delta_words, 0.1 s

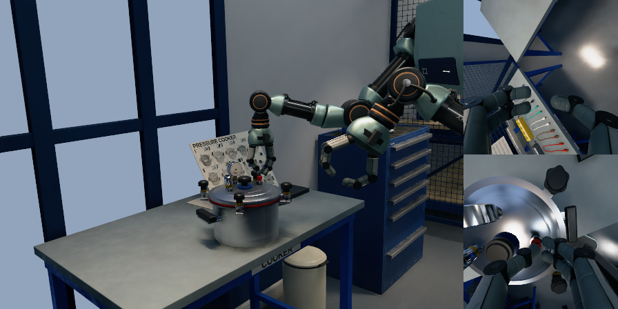R 87 339 1351, 0 100 0, 91 0 42, 2, tips 0 -10 145, 12 10 147, -12 8 147. L 213 239 845, -58 81 4, 81 58 -5, 25, tips 0 22 130, 12 -20 131, -12 -20 130. Base. Camera 556, -1 20 98, 100 4 0

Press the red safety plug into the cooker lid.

R right 1 down 6 tipaway 0 close 2t500503500i500494499m500496499 L right 0t500501500i500500500m500500500 B500500500
